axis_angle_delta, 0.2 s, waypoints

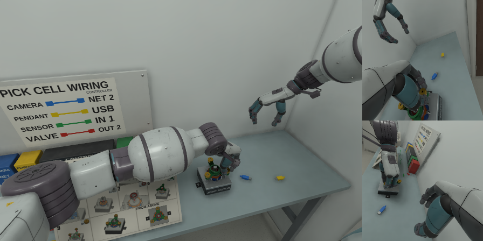R 575 -664 1104, 0 0 -100, 70 71 0, 60, tips 21 18 153, 34 98 154, 9 98 154. L 509 -429 966, 0 -1 -100, -36 93 -1, 15, tips 21 -41 153, 33 -77 155, 9 -76 154. Base. Camera 129 -38 1553, 75 -35 -56, -42 -91 0

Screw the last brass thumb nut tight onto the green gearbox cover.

right position: 0.0 0.0 0.0; gripper: 6.0; thumb: 0.0 0.0 0.0; index: 0.0 0.0 0.0; middle: 0.0 0.0 0.0
left position: -0.1 0.0 0.2; rotation: 0.00 0.00 1.00 7.0; gripper: 0.1; thumb: 0.1 -0.3 0.0; index: 0.0 0.2 0.0; middle: 0.0 0.1 0.0
base: 0.0 0.0 0.0
